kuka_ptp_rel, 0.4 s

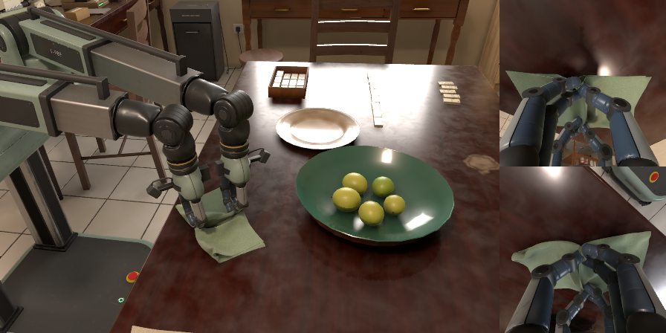R joints 1 84 97 1 -80 -128, 581 -176 26, 7 2 -100, -59 81 -2, 0, tips 0 -6 144, 12 7 142, -12 5 147. L joints -25 85 255 4 -86 151, 653 -122 26, -4 -5 -100, 59 -80 2, 0, tips 0 1 143, 12 -11 142, -12 -6 148. Torso joints 579. Camera 837 -791 629, -17 80 -58, 98 18 -5

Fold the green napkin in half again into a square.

R: PTP_REL {A1 0.83, A2 8.01, A3 -3.3, A4 -5.83, A5 -1.21, A6 -0.39}
L: PTP_REL {A1 0.36, A2 5.99, A3 6.0, A4 5.92, A5 1.05, A6 -0.31}
